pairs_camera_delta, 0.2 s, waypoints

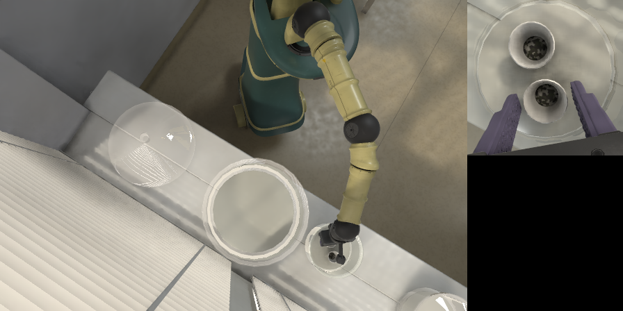R 362 323 1255, 4 43 90, -99 15 -3, 54. Camera 1408, 0 -16 -99

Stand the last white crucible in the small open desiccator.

position x=-1 y=-8 z=-49 rotation rx=+0.2 ry=+0.0 rz=+0.1 grip=+4
